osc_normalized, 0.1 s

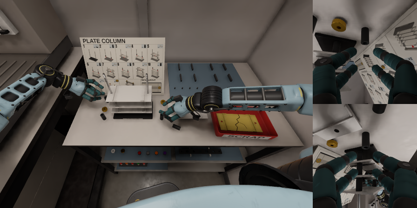R 435 -140 85, 42 55 -72, -79 61 0, 27, tips 19 -22 131, 19 22 131, -19 22 131, -19 -21 131. L 621 157 85, 10 -69 -72, 99 14 0, 28, tips 18 22 131, 19 -22 131, -19 -22 131, -19 22 131. Base. Camera 126 -18 576, 58 -14 -80, -24 -97 0

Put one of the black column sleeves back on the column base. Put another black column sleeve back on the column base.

[0.011, 0.023, -0.037, 0.000, 0.000, 0.000, 0.50, 0.000, 0.000, 0.000, 0.000, 0.000, 0.000, 0.000, 0.000, 0.000, 0.000, 0.000, 0.000, 0.000, -0.020, -0.037, 0.000, 0.000, 0.000, 0.50, 0.000, 0.000, 0.000, 0.000, 0.000, 0.000, 0.000, 0.000, 0.000, 0.000, 0.000, 0.000, 0.000, 0.000, 0.000]
